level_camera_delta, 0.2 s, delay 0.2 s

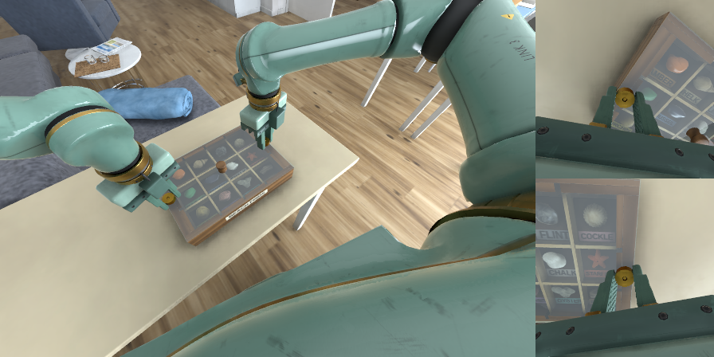R -7 364 329, 1 100 1, 60 -1 80, 23. L -219 364 161, 0 100 0, 54 0 84, 25. Base. Camera 1230, 0 86 50, 100 0 0

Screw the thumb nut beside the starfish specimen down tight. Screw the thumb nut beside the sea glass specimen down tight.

R502501499499513500477 L500500501500514500475 B500500500
